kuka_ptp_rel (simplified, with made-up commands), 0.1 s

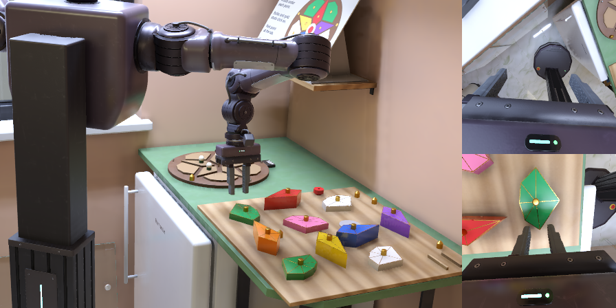R joints 102 81 -130 130 -76 -15 99, 260 -343 69, -14 -10 -99, -62 78 0, 29. L joints -9 139 43 124 -77 54 154, 358 216 415, 0 0 -100, 0 -100 0, 110. Torso joints 842. Base. Camera -1447 -763 755, 92 24 -32, 27 -96 5

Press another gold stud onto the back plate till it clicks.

R: PTP_REL {A1 -4.92, A2 6.90, A3 5.17, A4 0.16, A5 -0.24, A6 -0.87, A7 -3.67}
L: PTP_REL {A1 0.03, A2 0.11, A3 -0.17, A4 -0.04, A5 0.18, A6 0.01, A7 0.01}
